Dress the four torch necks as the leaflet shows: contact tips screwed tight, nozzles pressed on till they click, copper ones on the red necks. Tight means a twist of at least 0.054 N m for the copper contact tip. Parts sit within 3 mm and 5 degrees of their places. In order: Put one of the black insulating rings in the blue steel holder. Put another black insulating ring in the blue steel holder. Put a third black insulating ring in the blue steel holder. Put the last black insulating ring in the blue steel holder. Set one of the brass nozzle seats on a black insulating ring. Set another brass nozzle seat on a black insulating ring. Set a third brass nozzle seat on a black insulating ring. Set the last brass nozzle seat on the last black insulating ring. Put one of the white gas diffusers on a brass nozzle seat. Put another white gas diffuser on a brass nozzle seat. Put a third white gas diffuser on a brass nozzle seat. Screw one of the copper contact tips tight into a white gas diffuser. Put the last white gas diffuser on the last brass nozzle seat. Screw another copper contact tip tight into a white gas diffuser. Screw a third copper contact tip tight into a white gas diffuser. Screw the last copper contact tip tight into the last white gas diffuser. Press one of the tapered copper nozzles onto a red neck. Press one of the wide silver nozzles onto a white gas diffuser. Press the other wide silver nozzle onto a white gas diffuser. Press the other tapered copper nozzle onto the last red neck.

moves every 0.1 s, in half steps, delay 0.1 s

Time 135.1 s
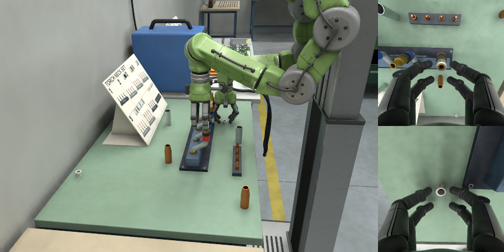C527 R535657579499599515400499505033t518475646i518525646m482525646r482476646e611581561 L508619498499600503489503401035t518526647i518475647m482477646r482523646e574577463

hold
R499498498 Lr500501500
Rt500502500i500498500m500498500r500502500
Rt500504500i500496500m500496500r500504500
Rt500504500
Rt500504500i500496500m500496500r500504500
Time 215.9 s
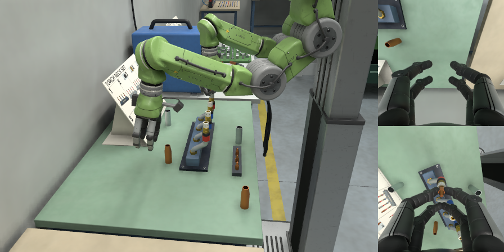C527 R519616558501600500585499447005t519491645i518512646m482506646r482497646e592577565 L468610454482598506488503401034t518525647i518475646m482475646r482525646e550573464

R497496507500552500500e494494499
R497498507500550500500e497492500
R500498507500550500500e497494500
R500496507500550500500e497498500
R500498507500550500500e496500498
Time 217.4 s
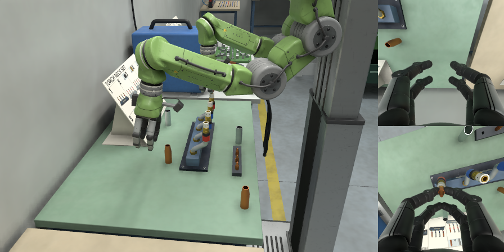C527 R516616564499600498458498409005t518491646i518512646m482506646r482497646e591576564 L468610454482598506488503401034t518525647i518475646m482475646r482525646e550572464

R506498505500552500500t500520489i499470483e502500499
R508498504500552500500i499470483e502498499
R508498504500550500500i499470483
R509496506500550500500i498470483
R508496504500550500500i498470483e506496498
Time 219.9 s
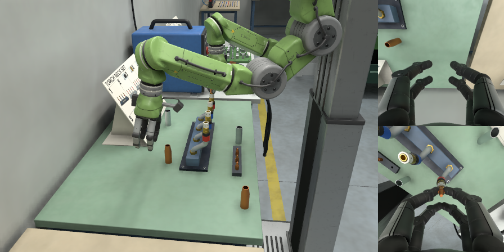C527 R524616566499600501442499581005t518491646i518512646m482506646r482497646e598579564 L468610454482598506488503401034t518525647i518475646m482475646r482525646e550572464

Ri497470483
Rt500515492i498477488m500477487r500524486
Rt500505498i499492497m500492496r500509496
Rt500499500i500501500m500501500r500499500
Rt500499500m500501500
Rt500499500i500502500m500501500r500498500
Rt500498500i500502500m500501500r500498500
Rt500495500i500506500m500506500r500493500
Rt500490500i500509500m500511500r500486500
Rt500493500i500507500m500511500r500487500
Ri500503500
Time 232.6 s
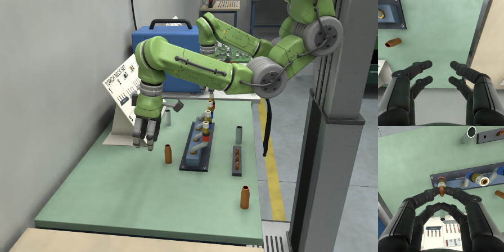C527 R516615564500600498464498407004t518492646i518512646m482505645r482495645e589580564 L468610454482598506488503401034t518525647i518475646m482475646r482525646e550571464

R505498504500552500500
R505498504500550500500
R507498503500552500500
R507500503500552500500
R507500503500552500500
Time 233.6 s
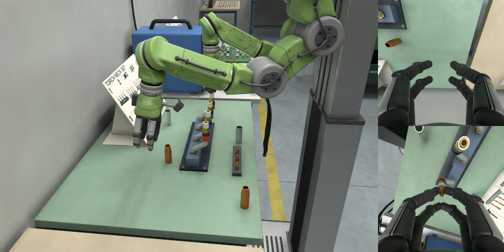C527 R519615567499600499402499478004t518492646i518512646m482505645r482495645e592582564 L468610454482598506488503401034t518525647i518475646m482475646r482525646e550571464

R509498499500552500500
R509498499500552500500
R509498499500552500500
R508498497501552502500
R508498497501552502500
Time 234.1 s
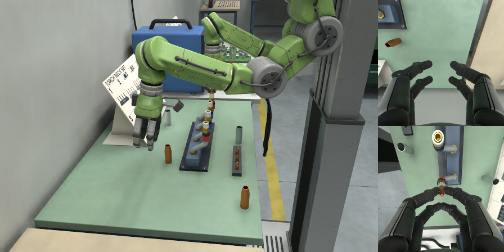C527 R522615567499600500404499527004t518492646i518512646m482505645r482495645e594582564 L468610454482598506488503401034t518525647i518475646m482475646r482525646e550571464

R508498497498550501500
R508498497498550501500
R505498497500548500500
R505498497500540500500
R503498498500530500500
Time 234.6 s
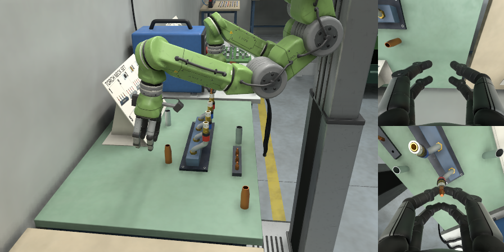C527 R523615566499600501426498567004t518492646i518512646m482505645r482495645e596582564 L468610454482598506488503401034t518525647i518475646m482475646r482525646e550571464

R503498500500520500500
R503496500500510500500
hold
R501498502
hold
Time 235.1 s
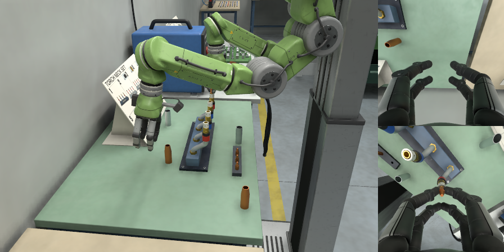C527 R524615566499600501435499576004t518492646i518512646m482505645r482495645e596581564 L468610454482598506488503401034t518525647i518475646m482475646r482525646e550571464

hold
Rt500521488i500470483m500473483r500527483
Rt500507497i500489496m500490496r500510496
Rt500499500i500501500m500501500r500499500
Rt500499500m500501500
Rt500499499i500502499m500501499r500499499
Rt500499499i500502499m500501499r500499499
Rt500495499i500506500m500506500r500493500
Rt500490500i500510501m500512501r500488501
Ri500507501m500512501r500488501
Rt500495500i500503500
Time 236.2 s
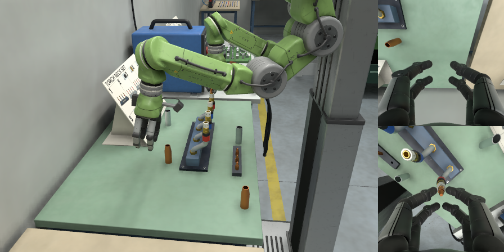C527 R524615566499600501435498576023t518482646i518521646m482514646r482486646e596581564 L468610454482598506488503401034t518525647i518475646m482475646r482525646e550571464

Ri500499500
hold
Rr500499500
R501498502500490500500
R500500503500478500500
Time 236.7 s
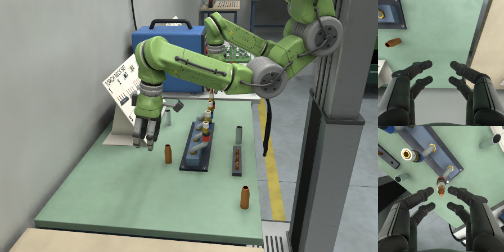C527 R524615566499600501433499574026t518479646i518521647m482520646r482480646e596581564 L468610454482598506488503401034t518525647i518475646m482475646r482525646e550571464

R498500504500466500500
R496500505498454501500m500501500e502486499 Le500502500
R496500505498442501500
R493498505501436502500
R493498505501432502500
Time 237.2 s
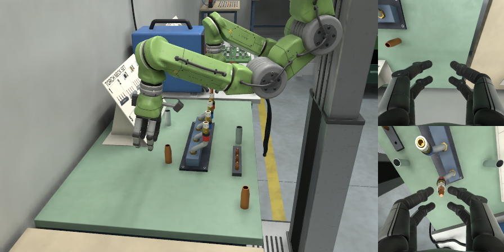C527 R522615567498600500407498536026t518479646i518521647m482521646r482479646e595579564 L468610454482598506488503401034t518525647i518475646m482475646r482525646e550572464

R493498505500432500500
R492500503500432500500
R492500499500432500500
R492500499500432500500
R490498500500432500500
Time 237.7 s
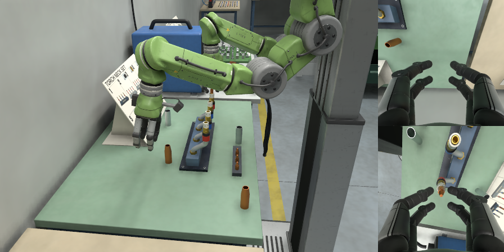C527 R519615567499600499404499472026t518479646i518521647m482521646r482479646e593576564 L468610454482598506488503401034t518525647i518475646m482475646r482525646e550572464

R492498499500432500500
R495500496500432500500
R494500495498432501500
R494500495498432501500
R495500493501434502500
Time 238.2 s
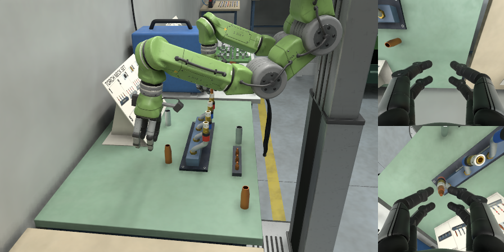C527 R517616565500600498440498420026t518479646i518521647m482521646r482479646e591574564 L468610454482598506488503401034t518525647i518475646m482475646r482525646e550572464

R496500491501432502500
R498498490500432500500
R500496490500432500500
R502498489500432500500
R502500489500432500500
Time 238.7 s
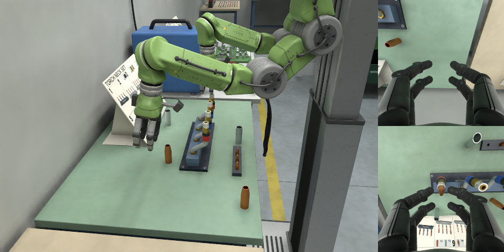C527 R516615562501600499501499400026t518479646i518521647m482521646r482479646e591571565 L468610454482598506488503401034t518525647i518475646m482475646r482525646e550572464

R503498491498434501500
R506498491498432501500
R506500491500432500500
R508500490500432500500
R508500490500432500500
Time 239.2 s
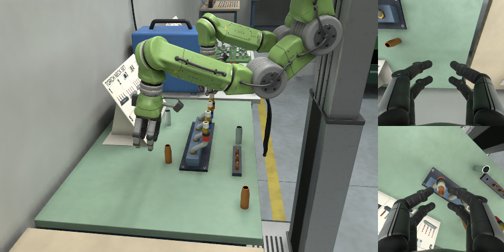C527 R518615559502600499561498421026t518479646i518521647m482521646r482479646e593568565 L468610454482598506488503401034t518525647i518475646m482475646r482525646e550572464

R509498492500434500500
R511498495500434500500
R512498496498432501500e511498502
R510500498498432501500e508508501
R510500498500432500500e508508501
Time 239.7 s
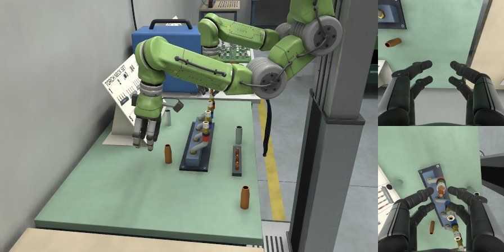C527 R520615558502600500596498473026t518479646i518521647m482521646r482479646e595567566 L468610454482598506488503401034t518525647i518475646m482475646r482525646e550572464

R510498498500432500500e508504501 Le503494500
R512498499500432500500e508502501
R513498501500432500500e511502502
R513500501500432500500e511502502
R511500502500432500500e510502500
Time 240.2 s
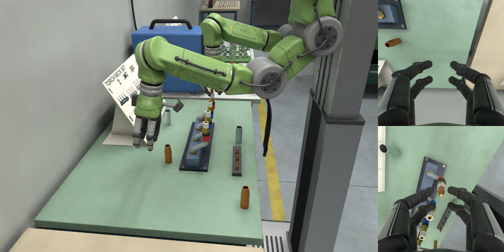C527 R523615559502600501593498537026t518479646i518521647m482521646r482479646e597568566 L468610454482598506488503401034t518525647i518475646m482475646r482525646e550572464

R512500504500432500500e510502500
R512498506500432500500e509504499 Le500500500
R510498508500434500500e509502499
R507498507500438500500e506502498
R506498505500446500500e506500498
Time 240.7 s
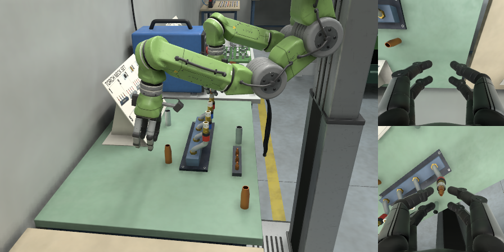C527 R525615561501600502554498584026t518479646i518521647m482521646r482479646e600569566 L468610454482598506488503401034t518525647i518475646m482475646r482525646e550572464

R505500504500460500500e503500498
R502500503500474500500e502502499 Le500498500
R502500503500486500500e500504500 Le500496500
hold
hold
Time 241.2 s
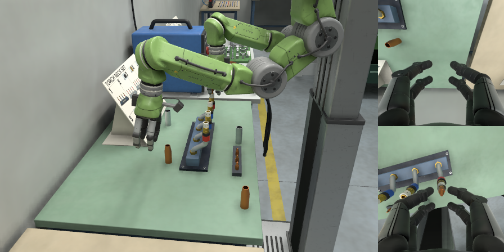C527 R525615562500600502533498594026t518479646i518521647m482521646r482479646e600569566 L468610454482598506488503401034t518525647i518475646m482475646r482525646e550571464

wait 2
R503500500
hold
Rt500502500i500497500m500498500r500502500
Rt500504500i500495500m500496500r500504500
Rt500504500i500495500
Rt500504500i500495500m500496500r500504500
Rt500504500i500495500m500496500r500504500
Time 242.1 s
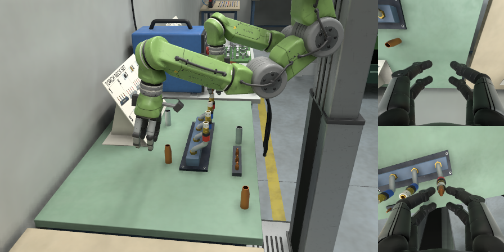C527 R525615562500600502534498594017t518483646i518516647m482518646r482483646e600569566 L468610454482598506488503401034t518525647i518475646m482475646r482525646e550571464

Rt500504500i500495500m500496500r500504500
Rt500504500i500495500m500496500r500504500
Rt500504500i500500499m500496500r500504500
Rt500504500i500500499m500496500r500504500
Rt500499500m500496500r500504500
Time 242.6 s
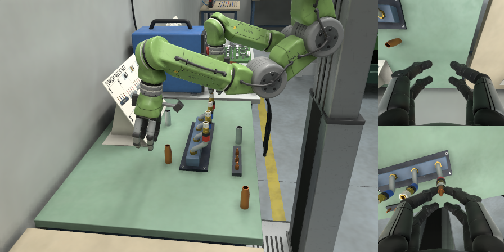C527 R525615562500600502534498594009t518488647i518514647m482512646r482489646e600569566 L468610454482598506488503401034t518525647i518475646m482475646r482525646e550571464

Rt500499500m500496500r500504500
Rm500496500r500504500
Rm500496500r500504500
Ri500500501m500496500r500504500
Rt500512495i500483493m500484492r500516492
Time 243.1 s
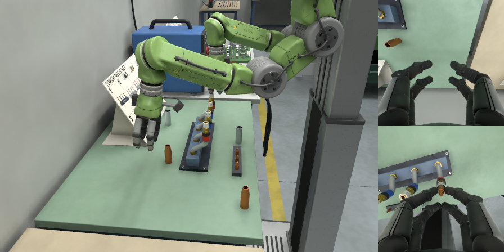C527 R525615562500600502534498594011t518487647i518514647m482507647r482493647e600569566 L468610454482598506488503401034t518525647i518475646m482475646r482525646e550571464

R502498499500506500500t500525487i500466481m500468479r500532479
R502498499500514500500t500533479i500456467m500458465r500542465
R500498497500524500500i500457468
R498498497501532502500m500459467
R499496496501538502500
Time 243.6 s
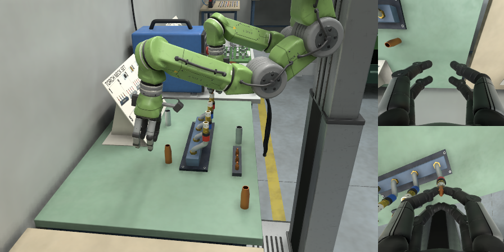C527 R525615561501600502549498587004t518491645i518511646m482505645r482496645e600570566 L468610454482598506488503401034t518525647i518475646m482475646r482525646e550571464

R497496495500544500500r500540467
R497496495500546500500
R497496495500546500500
R498496497500544500500
R498496497501546502500
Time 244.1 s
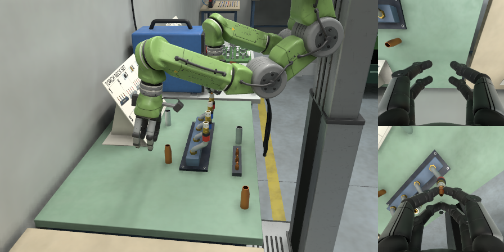C527 R524615560502600501580498559004t518491645i518511646m482505645r482496645e597572566 L468610454482598506488503401034t518525647i518475646m482475646r482525646e550571464

R496496498501546502500
R496496498500546500500
R496496498500544500500
R496498498501544502500
R494498499501546502500
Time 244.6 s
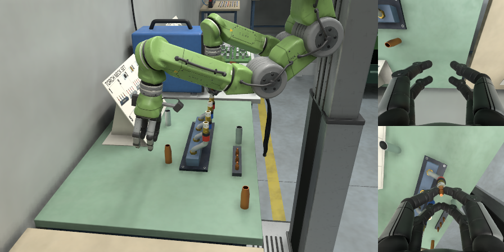C527 R522615558502600501598498520004t518491645i518511646m482505645r482496645e595575566 L468610454482598506488503401034t518525647i518475646m482475646r482525646e551571464

R496496501500546500500
R496498501500544500500e494498499
R496498501500544500500e496496501
R497498502500546500500
R497498502501546502500
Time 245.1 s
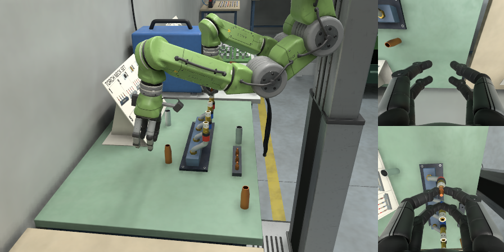C527 R520615558502600499597498477004t518491645i518511646m482505645r482496645e593576566 L468610454482598506488503401034t518525647i518475646m482475646r482525646e551571464

R497498502501544502500e496498501
R497498502500544500500
R496498505500546500500
R496498505500546500500e494498499 Le500502500
R499498506500544500500e494496499
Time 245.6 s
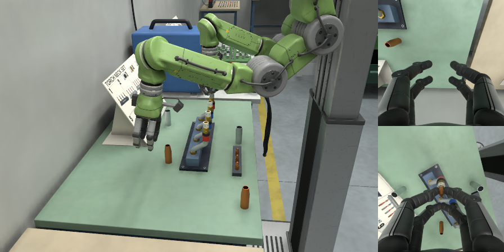C527 R519615559502600499579498438004t518491645i518511646m482505645r482496645e591576565 L468610454482598506488503401034t518525647i518475646m482475646r482525646e551571464

R499498506500544500500e494500499
R499500506502546499500e497500500
R501500504502546499500e497500500
R501498504500546500500e497502500
R499498506500546500500e497502500
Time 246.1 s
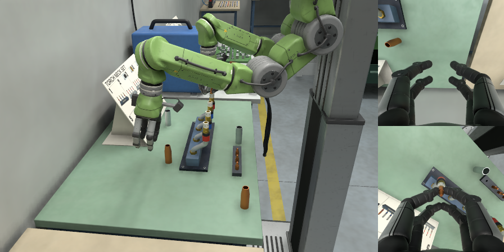C527 R517616560501600499546498411004t518491645i518511646m482505645r482496645e590576565 L468610454482598506488503401034t518525647i518475646m482475646r482525646e551571464

R499498506500546500500e497498500
R501498504500546500500e499500498
R502498506500546500500e499500498
R502498506500546500500e502498499
R503498508500546500500e502500499
